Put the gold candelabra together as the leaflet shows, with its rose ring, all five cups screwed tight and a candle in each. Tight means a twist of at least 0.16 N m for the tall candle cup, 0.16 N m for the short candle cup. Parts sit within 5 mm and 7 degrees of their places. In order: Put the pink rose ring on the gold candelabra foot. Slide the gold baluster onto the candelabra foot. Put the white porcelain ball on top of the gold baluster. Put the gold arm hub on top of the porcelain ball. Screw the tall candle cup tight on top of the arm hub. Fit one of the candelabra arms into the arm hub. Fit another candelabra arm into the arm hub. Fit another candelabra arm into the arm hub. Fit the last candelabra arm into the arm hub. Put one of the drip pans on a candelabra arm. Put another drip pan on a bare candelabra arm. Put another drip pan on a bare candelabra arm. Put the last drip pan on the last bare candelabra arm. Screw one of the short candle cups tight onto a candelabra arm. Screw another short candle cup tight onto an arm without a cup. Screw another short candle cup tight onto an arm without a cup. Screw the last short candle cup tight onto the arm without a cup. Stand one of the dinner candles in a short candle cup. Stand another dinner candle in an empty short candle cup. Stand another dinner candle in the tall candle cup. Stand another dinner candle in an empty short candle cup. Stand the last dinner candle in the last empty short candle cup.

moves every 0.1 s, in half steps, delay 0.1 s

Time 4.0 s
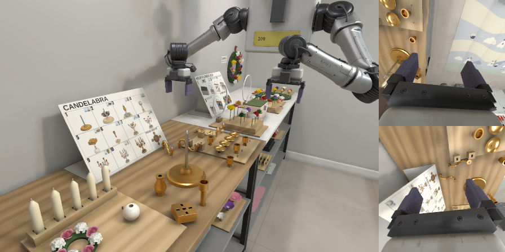C520 R488552507500600500586500449094e480518587 L585543450500600500586500448094e661527448

hold
B503500500
B513500500
B526500500
B539500500
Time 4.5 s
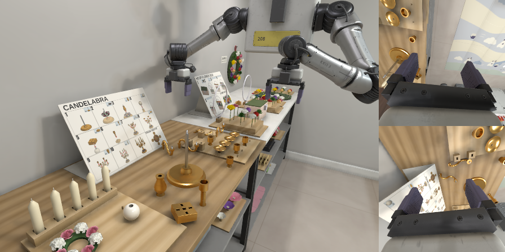C520 R486552503500600500586500449094e478518583 L583544447500600500586500448094e658527444

B550500500
B558500500
B565500500
B568500500
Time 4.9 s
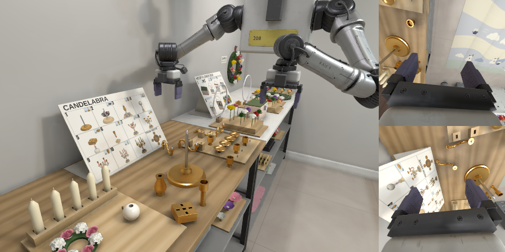C520 R474552483500600500586500449094e466518564 L571543427500600500586500448094e646527424

B568500500
B565500500
B560500500
B552500501
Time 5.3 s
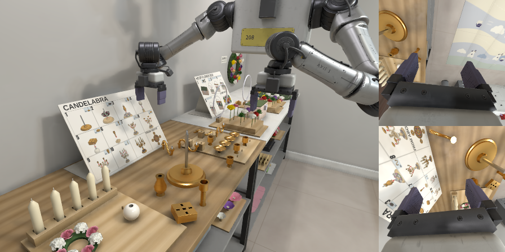C520 R460551460500600500586500449094e452518541 L557543403500600500586500448094e632527401

B542500501
B530500500
B517500500
hold
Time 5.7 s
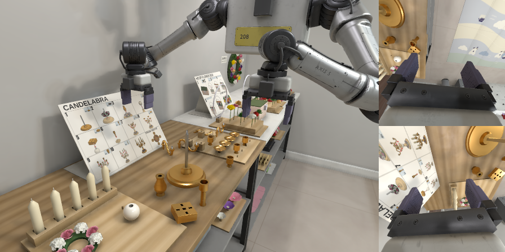C520 R452551448500600500586500449094e445518529 L549543391500600500586500448094e625527390

hold
hold
hold
hold
